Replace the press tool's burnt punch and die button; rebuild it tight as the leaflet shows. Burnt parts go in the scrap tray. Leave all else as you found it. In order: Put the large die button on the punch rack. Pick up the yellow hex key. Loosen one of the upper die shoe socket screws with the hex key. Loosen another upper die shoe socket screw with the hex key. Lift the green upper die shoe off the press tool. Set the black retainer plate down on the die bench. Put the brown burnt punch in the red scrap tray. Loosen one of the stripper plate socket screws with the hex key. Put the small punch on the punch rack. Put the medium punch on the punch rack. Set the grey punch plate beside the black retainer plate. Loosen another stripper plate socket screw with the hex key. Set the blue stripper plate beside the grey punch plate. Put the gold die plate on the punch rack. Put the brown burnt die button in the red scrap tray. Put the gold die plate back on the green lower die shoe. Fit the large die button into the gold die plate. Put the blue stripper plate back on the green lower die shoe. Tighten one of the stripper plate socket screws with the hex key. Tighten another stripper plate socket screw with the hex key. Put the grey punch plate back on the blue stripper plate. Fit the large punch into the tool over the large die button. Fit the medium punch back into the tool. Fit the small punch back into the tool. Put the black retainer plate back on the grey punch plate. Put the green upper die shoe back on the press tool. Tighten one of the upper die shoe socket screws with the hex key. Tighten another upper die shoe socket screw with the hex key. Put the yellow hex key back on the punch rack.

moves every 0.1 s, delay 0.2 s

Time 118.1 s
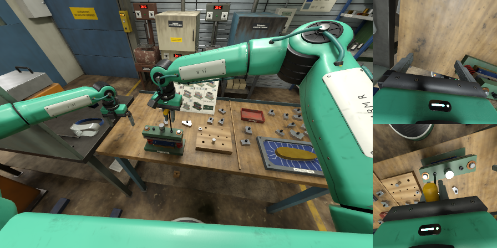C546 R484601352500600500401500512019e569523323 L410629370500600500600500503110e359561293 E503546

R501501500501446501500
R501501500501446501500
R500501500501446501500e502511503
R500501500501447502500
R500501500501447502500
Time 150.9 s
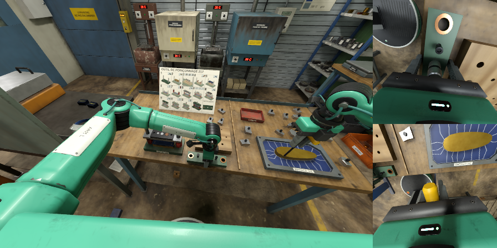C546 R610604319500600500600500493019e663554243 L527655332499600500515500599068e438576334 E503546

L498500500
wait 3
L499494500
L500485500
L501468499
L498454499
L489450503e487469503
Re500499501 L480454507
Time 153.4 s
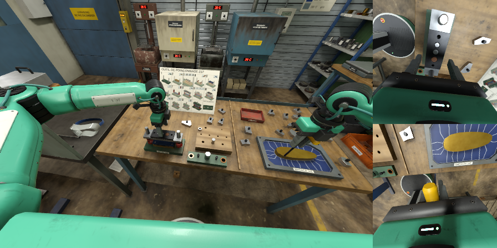C546 R610604319500600500600500493019e664554243 L471620354500600499515501599070e385556319 E503546

hold
hold
hold
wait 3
L499510499
L499521498e503507502
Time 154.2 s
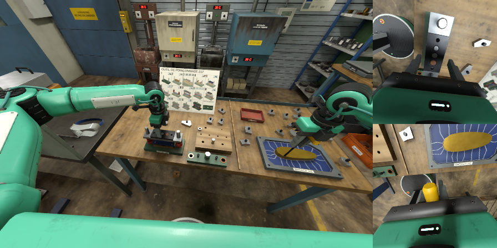C546 R610604319500600500600500493019e664554243 L469621354500600499515501599070e384557319 E503546

L499519498
L499509499
L500503499
hold
L499499499
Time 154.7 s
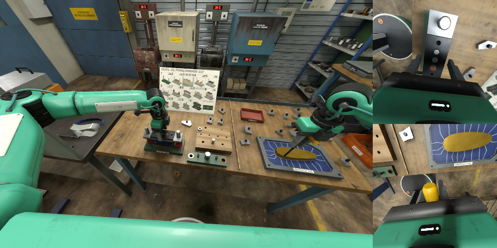C546 R610604319500600500600500493019e664554243 L469628354500600499515501599070e385559319 E503546

L499499499500500500460
L499499499500500500460
L499499499500500500460
L499499499500500500490
L499499499501500500490
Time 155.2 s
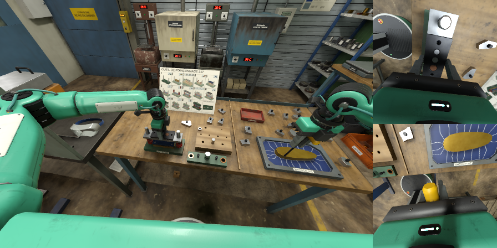C546 R610604319500600500600500493019e664554243 L470628354500600499515501599056e385559319 E503546

L499496499501500500490
L499492500500500500500
L499482500
L499475499
L499481498
L499490499
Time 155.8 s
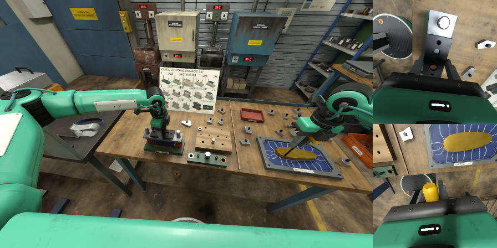C546 R610604319500600500600500493019e664554243 L470625354500600499515501599056e385558319 E503546

L499497499
hold
hold
hold
L489480498
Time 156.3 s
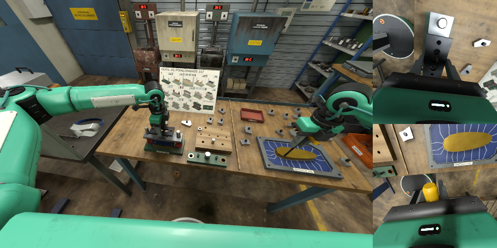C546 R610604319500600500600500493019e664554243 L470621354500600500515501599056e385556319 E503546

L477466499
L462472499
L450489498
L444497499e464500468
L443498499e467500467
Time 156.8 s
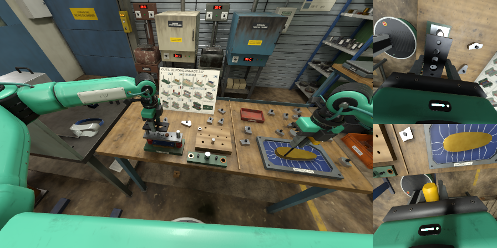C546 R610604319500600500600500493019e663554243 L461612354500600500515500599056e377553313 E503546

L444499498e469502466
L447503498e472505467
L455518498e480508474
L465535498e486512481
L472544499e490515487
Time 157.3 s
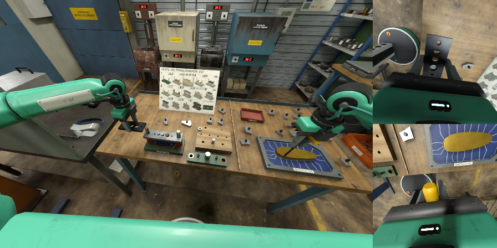C546 R610604319500600500600500493019e664555243 L432613353500600500515500599056e360554295 E503546

L475546499e494515490
L477547498e495514492
L478546498
L483540498
L490532499
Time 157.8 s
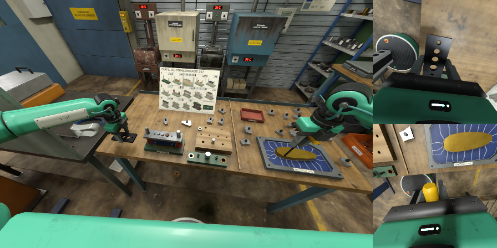C546 R610603319500600500600500493019e664554243 L416636353500600499515501599056e354561287 E503546

L496523499
L500514499
L501507499
L500504499
L500501499
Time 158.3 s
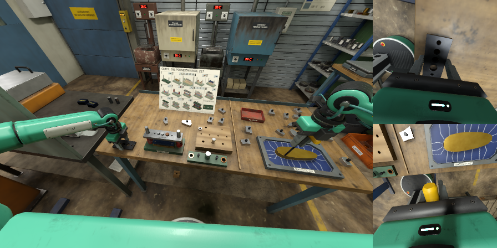C546 R610603319500600500600500493019e664554243 L411652352500600499515501599056e354566286 E503546

hold
hold
L500502499500500500514
L500502499500500500512
hold
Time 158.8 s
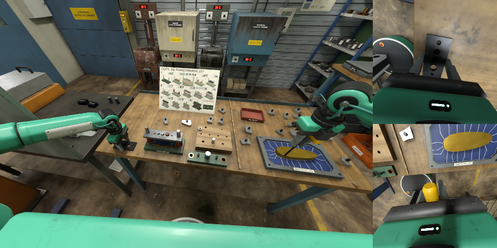C546 R610603319500600500600500493019e664554244 L411653353500600500515500599056e354566287 E503546

hold
hold
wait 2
L500494499
L501486499500500500496
L509472499
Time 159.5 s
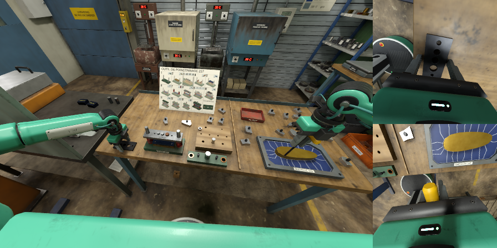C546 R610603319500600500600500493019e664554244 L411654353500600500515500599068e354566287 E503546

L519460499500500500494
L528456499e507487512
L533458499500500500494e511485518
L535460499
L535460499499500500494
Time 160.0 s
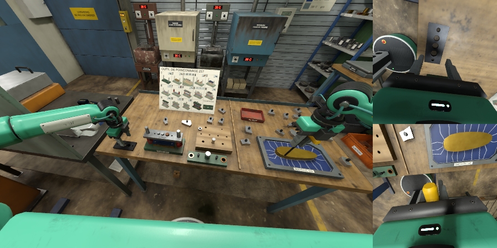C546 R610604319500600500600500493019e664554244 L418639353500600500515500599058e355563288 E503546

L535458500
L536462499500500500492
L541472499
L547483499500500500496
L551495499e533495533
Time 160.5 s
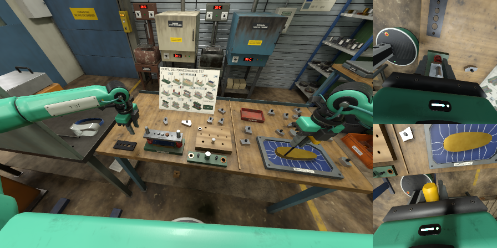C546 R610603319500600500600500493019e664554243 L437618353500600500514500599038e363555299 E503546

L552503499e537497533
L551509498e538503531
L548514498e536507527
L536518498
L522520499
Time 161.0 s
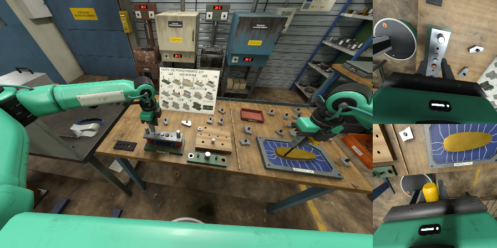C546 R610604319500600500600500493019e664554243 L464616353499600500514501599034e380554316 E503546

L510514499
hold
hold
hold
hold
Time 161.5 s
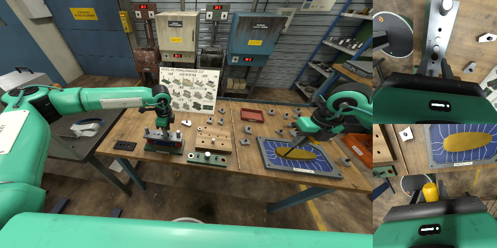C546 R610604319500600500600500493019e664554243 L475624353499600500514501599034e389558322 E503546

hold
hold
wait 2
L498506499500500499500
L498512498
L498512498
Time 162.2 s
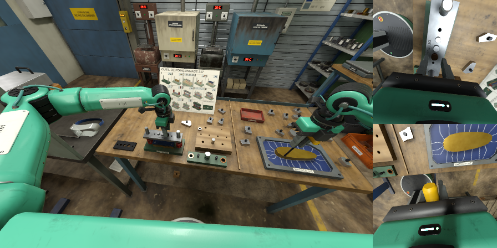C546 R610604319500600500600500493019e664554243 L475624353500600500514500599034e389558322 E503546

L499507499
L499503499
hold
L499499499
L499499499500500500466
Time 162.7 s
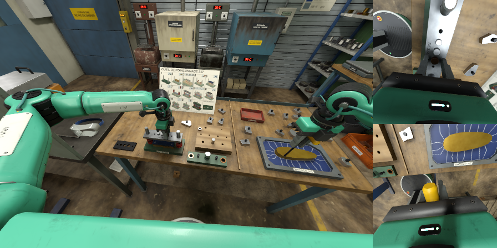C546 R610604319500600500600500493019e664554243 L475629353500600500514500599034e389560322 E503546

hold
hold
hold
hold
L499496499
L499492500
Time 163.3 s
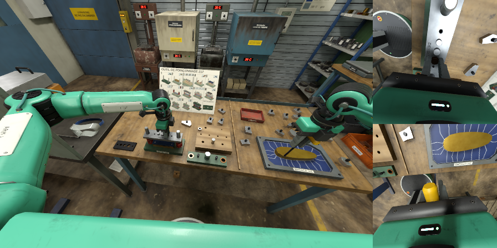C546 R610604319500600500600500493019e664554243 L475629353500600499514501599019e389560322 E503546

L499482500
L499473499
L499469499
L498471499
L498481499
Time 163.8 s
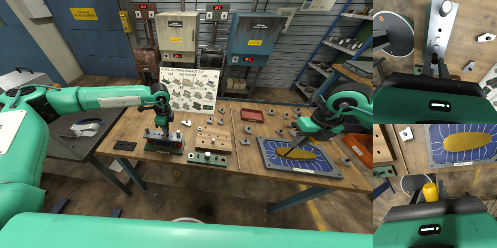C546 R610604319500600500600500493019e664554243 L475620353500600500514500599019e389557321 E503546

L499492499
hold
hold
L499484499e499490499
L498469499
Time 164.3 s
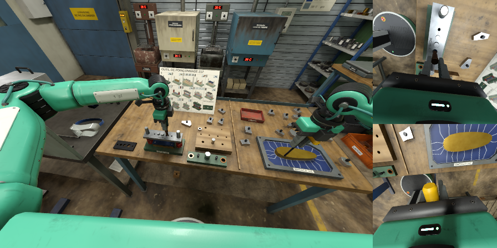C546 R610604319500600500600500493019e664554243 L475614353500600499514500599019e388554321 E503546

L499461499
L499465499
L499478499
L499492499
hold
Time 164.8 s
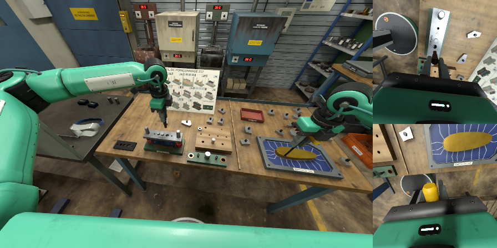C546 R610603319500600500600500493019e664554243 L475598353500600500514500599019e388546320 E503546

hold
hold
B503498493
B508494481
B514489468
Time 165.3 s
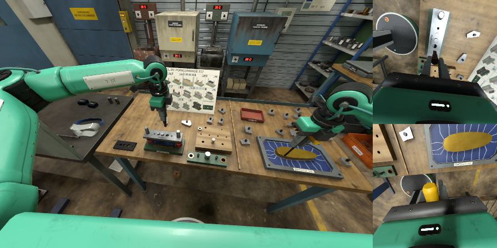C546 R610603319500600500600500493019e664554243 L475598353500600500514500599019e388545320 E503546

L502500501 B519485456
B523482445
B527478436
B530476429
B531474425
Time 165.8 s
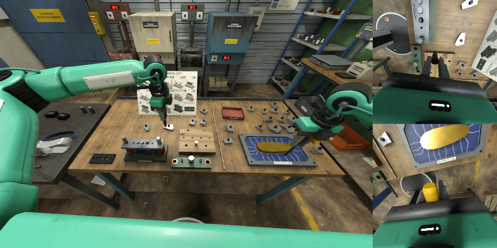C546 R610604319500600500600500493019e662554246 L475598353500600499514501599019e385546316 E503546

B531474423
B531474424
B530475426
B528477433
B524480441
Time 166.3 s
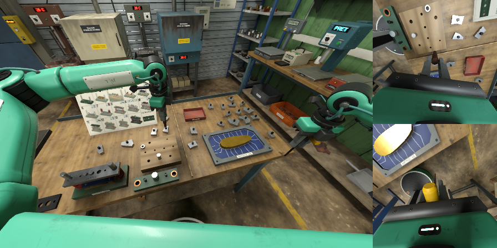C546 R610604319500600500600500493019e661554245 L475598353500600499514501599019e384545315 E503546

B520484452
B515488464
B510493477
hold
hold
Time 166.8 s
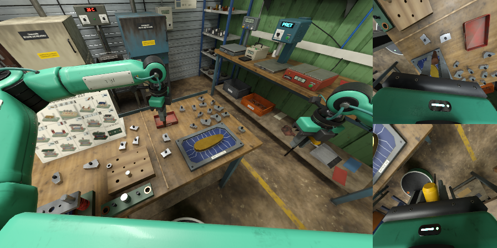C546 R609604319500600500600500493019e662554243 L474598353500600499514501599019e386545318 E503546

hold
hold
hold
L499501515500492496507
L496505530500484492500
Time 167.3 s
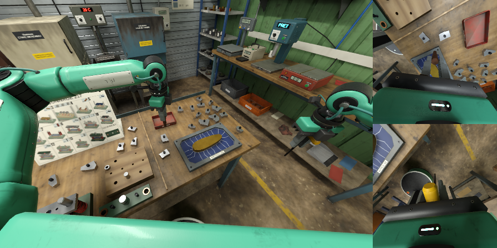C546 R610603319500600500600500493019e664554243 L475598353500600500514500599019e388546320 E503546

L493514539500480490500
L494523541501479490500
L495527543502478490500
L495528543502478489500
L495528543503479489500
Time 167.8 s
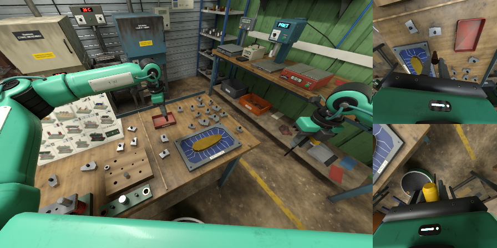C546 R610603319500600500600500493019e664554243 L473606371514599502484501599019e387552320 E503546

L494527543505479490500e503518502
L494527544506478491500e504515502
L494528543506478491500
L494531540506480492500
L494533534505483493500
